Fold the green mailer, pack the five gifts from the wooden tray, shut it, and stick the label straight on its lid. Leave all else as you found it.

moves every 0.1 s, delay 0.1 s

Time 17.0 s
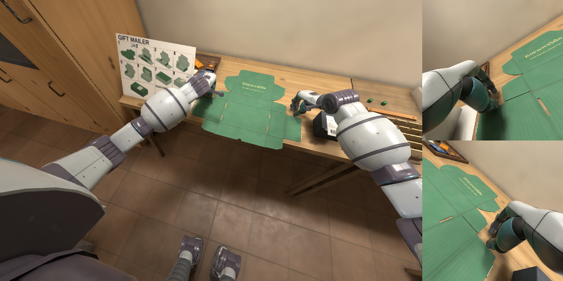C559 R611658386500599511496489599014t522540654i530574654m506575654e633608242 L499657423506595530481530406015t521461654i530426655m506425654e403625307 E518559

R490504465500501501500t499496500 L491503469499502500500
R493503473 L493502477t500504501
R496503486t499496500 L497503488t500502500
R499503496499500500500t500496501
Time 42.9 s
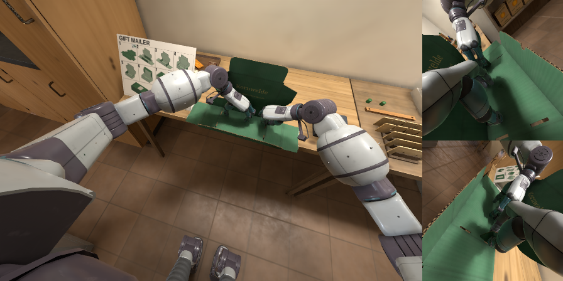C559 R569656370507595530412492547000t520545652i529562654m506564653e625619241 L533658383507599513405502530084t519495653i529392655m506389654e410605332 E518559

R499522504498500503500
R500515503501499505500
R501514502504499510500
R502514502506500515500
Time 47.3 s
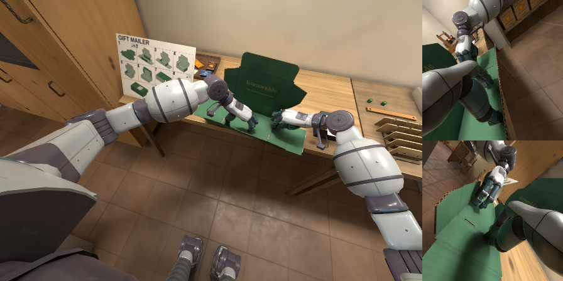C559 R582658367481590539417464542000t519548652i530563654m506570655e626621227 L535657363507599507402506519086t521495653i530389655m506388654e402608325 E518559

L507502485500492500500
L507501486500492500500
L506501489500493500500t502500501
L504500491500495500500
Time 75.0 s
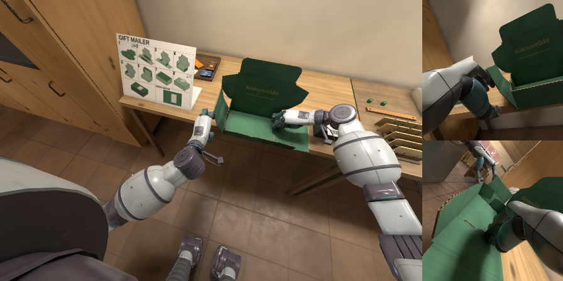C559 R583659367473590534410464524000t518550650i535566655m505568654e625620236 L502643356523577560501561421055t521479653i530404655m506405654e392644245 E518559

L524492497497499506500
L521494498496498505500
L520495499495495503500
L519495499495493502500
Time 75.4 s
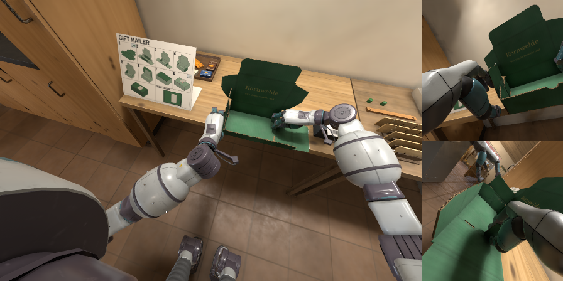C559 R583659367473590534410464524000t518550650i535566655m505568654e625620236 L510640354515581557500557418054t521479653i529405654m506405654e404649250 E518559

L519497499496492501500
L517498501497494501500e534509504
L514501502497498502500i501500501e521504508
R498515500 L511502504497502503500
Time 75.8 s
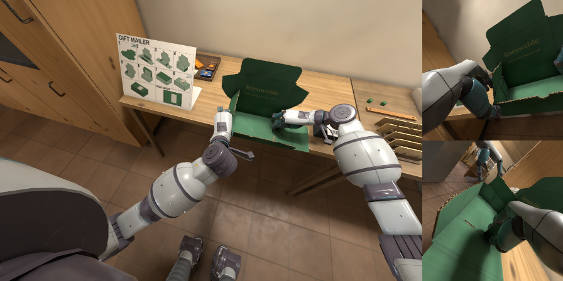C559 R583659367473590534410464524000t518550650i535566655m505568654e625620236 L516639354509584554506554416054t521479653i529404654m506405654e418652251 E518559

L511503509497505503500
L511504514496506503500i502500500
L511505517495506504500i502501500
L510506516494507504500i502501500
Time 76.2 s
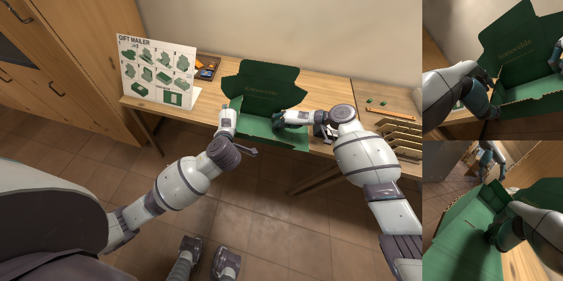C559 R583659367474590534410464524000t518551650i535566655m505568654e625620236 L520639357509587549498550413055t521479653i530404655m506405654e420652258 E518559

L508507512494508504500t501500501
L506508508493509504500
L504508505493510505500e490493522
L504506505492509504500i500502500e491492522
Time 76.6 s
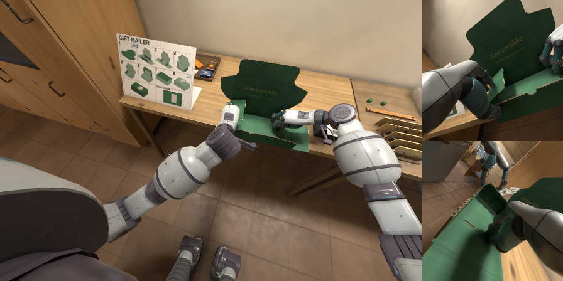C559 R583659367474590534410464524000t518551650i535566655m505568654e625620236 L522641360508591541485542410056t521481654i531404655m506405654e419650266 E518559

L505506504492507503500
L506505504492505502500i500502499
L506506503492504502500t501498499
L505505502492505502500
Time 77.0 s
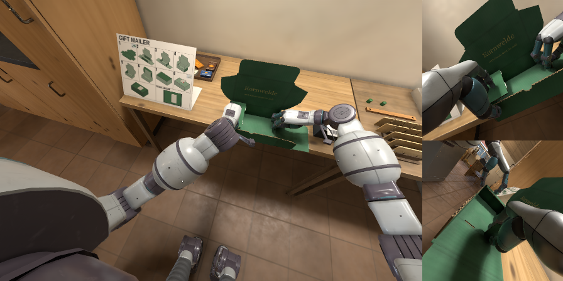C559 R583659367474590534410464524000t518551650i535566655m505568654e625620236 L524643360508595531476532408055t521481654i531406654m506404654e419648272 E518559

L499504493492507502500t501497499i499499500
L494503484492510502500
L490503484492518503500t500499500
L488503493492527503500t499501500
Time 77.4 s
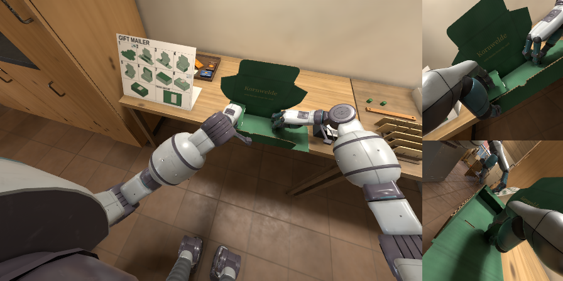C559 R582659367473590534410464524000t518551650i535567655m505568655e625620236 L522643355508597522461523411055t522478653i530405654m506401655e413646276 E518559

L487504502492536504500m500505500
L487505507493542504500m500506500
L489506511494544503500m500506500
L492506516494543502500m500505500
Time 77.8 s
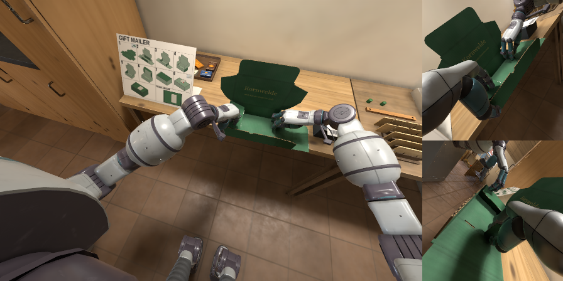C559 R583659367474590534410464524000t518551650i535566655m505568655e625620236 L518643355510599511419514444054t521479653i529405654m506405654e392630292 E518559

L495507520495541502500
L497508524496539502500
L500509527497535501500m500499501
L502508529497530500500m500498502
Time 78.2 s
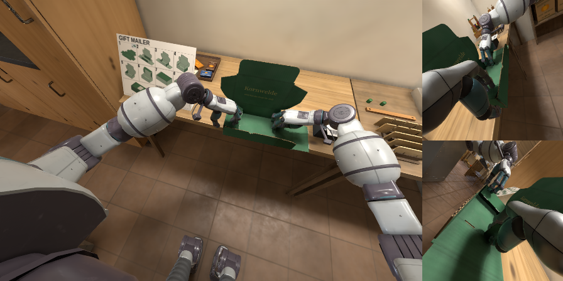C559 R583659367473590534410464524000t518551650i535566655m505568655e625620236 L516644363510599503401510494053t521479653i529405654m506407654e389616310 E518559

L505508530498526500500
L506508530498521500500m499499501
L507510525498513497500
L507511520497506494500
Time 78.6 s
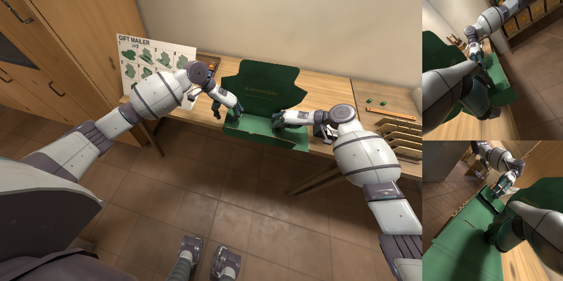C559 R582659367473590534410464524000t518551650i535567655m505568655e625620236 L518646373513599497404513524055t521479653i529405654m506404655e399613319 E518559

L507511515497502492500
L507511514497501491500m500502499
L508511514498501491500
L507511514498501492500
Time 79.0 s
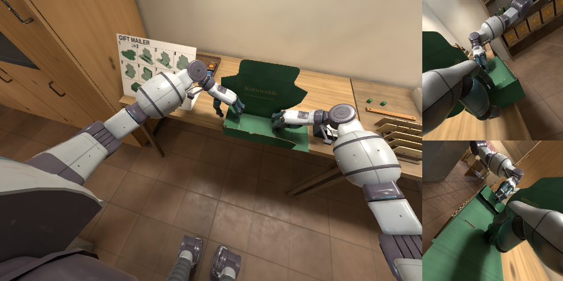C559 R583659367473590534410464524000t518551650i535566655m505568655e625620236 L522649378526596493407526526054t521479653i530405654m506404655e404616318 E518559

L505508510498500495500
L502506505
hold
Li501500501
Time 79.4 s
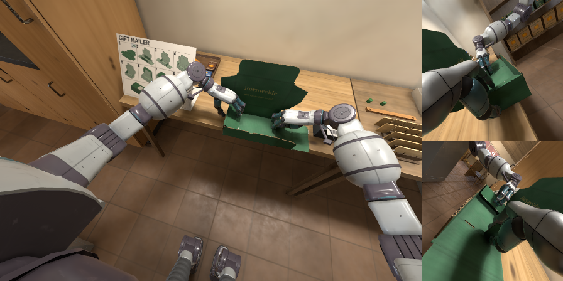C559 R583659367473590534410464524000t518551650i535566655m505568655e625620236 L523650379530595491409532526054t521479653i530405654m506404655e406618318 E518559

hold
Lt500497500i500499500
Lt500494501m500501500
Lt500491501
Lt500489500
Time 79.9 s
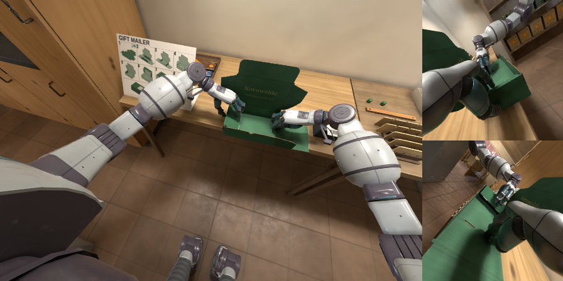C559 R583659367473590534410464524000t518551650i535566655m505568655e625620236 L523650379530595491409531526050t521474654i530403655m506404655e406618318 E518559

Lt500489500
Lt500497499i500503500m500502500
L501502502t500497499i500505500m500504499
Lt501496499i500506500m500506499
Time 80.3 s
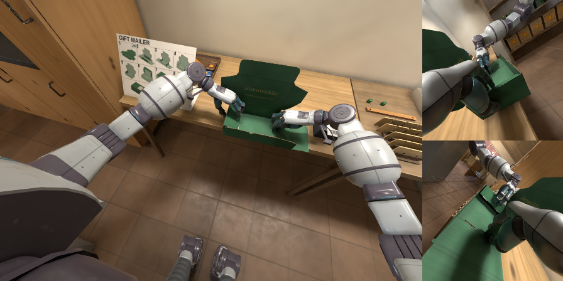C559 R583659367473590534410464524000t518551650i535566655m505568655e625620236 L523650379530595491409531526045t521470653i530404655m506404655e406618318 E518559

L502503503501500503500t501495499
L502505504502500507500
L502506505503500510500t500494499
L502508504503500511500
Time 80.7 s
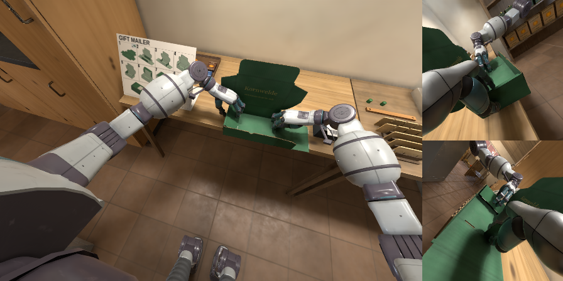C559 R583659367474590534410464524000t518551650i535566655m505568655e625620236 L523651380523597494407523527040t523468653i530408655m506408654e407616320 E518559

L502508503502500510500
L502508502502500509500t498497499i500503499m500502500
L501507502502500507500t499497499m500502500
L501506501502500506500t499496499i500503500m500502500
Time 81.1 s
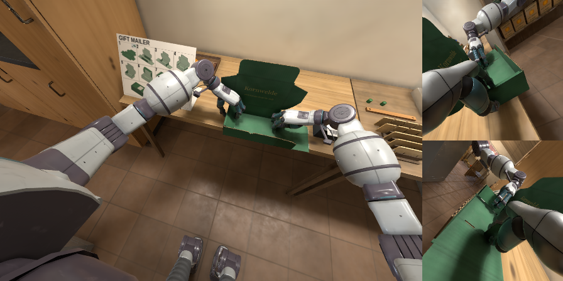C559 R583659367473590534410464524000t518551650i535566655m505568655e625620236 L523653381511599497405511528035t522465652i530410654m506410654e409613323 E518559

L500505501501500506500t500495499m500502500
L500505501501500506500t500495499i500503500m500502500
L500505502501500505500t500495499i500504499m500503499
L500505502t500494499i500505499
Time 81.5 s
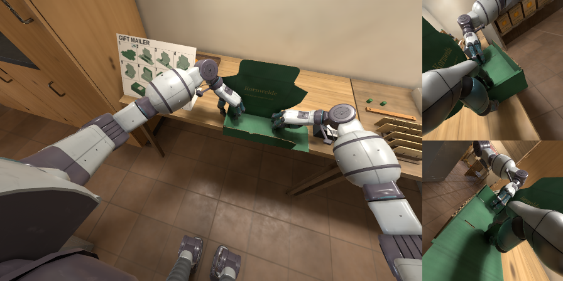C559 R583659367473590534410464524000t518551650i535566655m505568655e625620236 L522654381503600499404503528030t521462652i530412654m506412654e410612325 E518559

Lt501494499i500505499m500503500
L500505501t501494499
L500505501t501493499i500505500m500503500
L500505501t501492498i500506499m500503499
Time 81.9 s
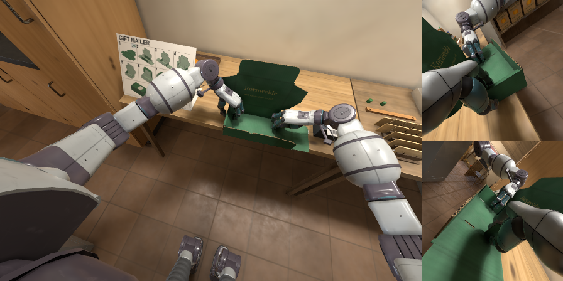C559 R583659367473590534410464524000t518551650i535566655m505568655e625620236 L522655381502600500404502528024t522459652i530415654m506415653e410612325 E518559

L500505502499500499500t501491498i500506499m500504499
L500505501499500498500t501490497i500507498
L501506501t501489497m500504499
L501507501t501488497i499508498
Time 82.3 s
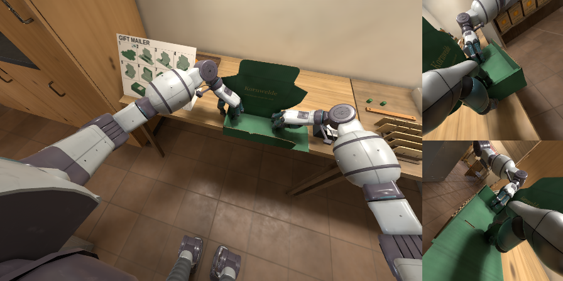C559 R583659367473590534410464524000t518551650i535566655m505568655e625620236 L522655381504600499404504528022t522458651i530416653m506416653e409613324 E518559

L501507501499500499500t501488497m500504499
Lt501487496i500509498m500505499
Lt501486496i500510498
Lt502485496
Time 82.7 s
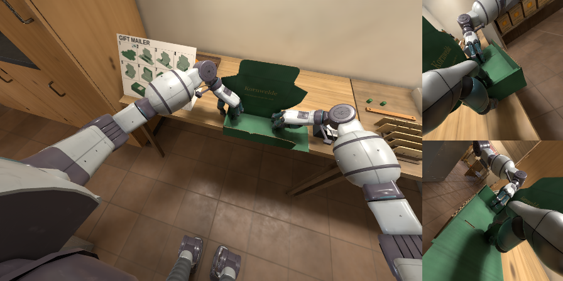C559 R583659367473590534410464524000t518551650i535566655m505568655e625620236 L522655381505600499404506527021t521458651i530416654m506416653e409613324 E518559

hold
Lt502483495i500512497m501506498
L500507502
L499507502499500499500t502482494i500513497
L499507502t502480493i499513496m500507498
L498507502i499514496
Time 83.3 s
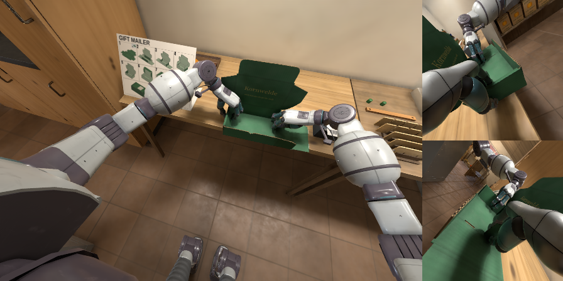C559 R583659367473590534410464524000t518551650i535566655m505568655e625620236 L521655381507600498404507527020t522457651i530417654m506417653e408613324 E518559

L498507502500500500500
L498507502
L498507502
hold
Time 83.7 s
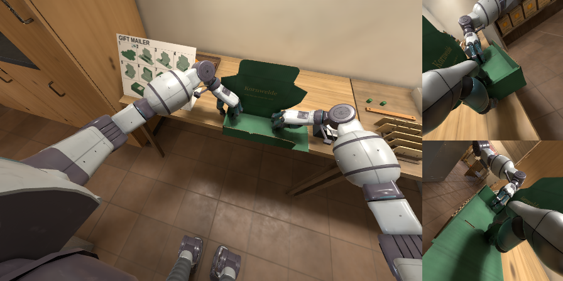C559 R582659367473590534410464524000t518551650i535566655m505568655e625620236 L521655381507600498404507527019t521456651i530417653m506416653e408613323 E518559

L498507503
hold
hold
L498506502
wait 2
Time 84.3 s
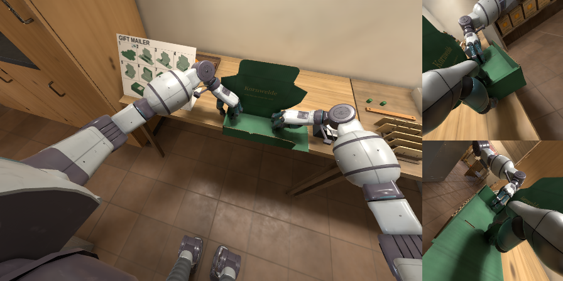C559 R582659367473590534410464524000t518551650i535566655m505568655e625620236 L521655381507600498404508528019t521455651i530416654m506416653e408613323 E518559

Lt502483494i500516495m500509497
hold
hold
hold
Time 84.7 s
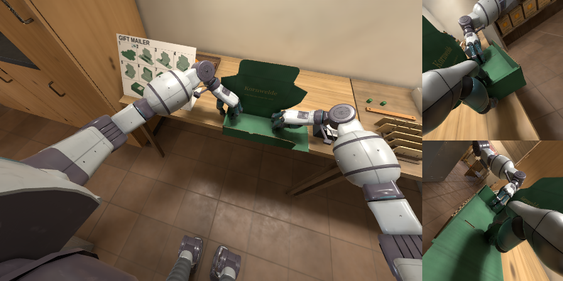C559 R582659367473590534410464524000t518551650i535566655m505568655e625620236 L521655381507600498404508527019t521455651i530417653m506416653e408613323 E518559

hold
hold
hold
hold
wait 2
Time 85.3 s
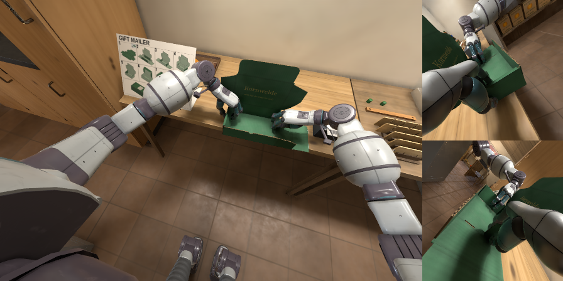C559 R582659367473590534410464524000t518551650i535566655m505568655e625620236 L521655381507600498404507527018t521455651i530417653m506416653e408613323 E518559

Lt500501500i500492500m500491500
Lt500501500i499493499m500493499
L499506502t500501500i499493498m501493498
Li499493498m501491499
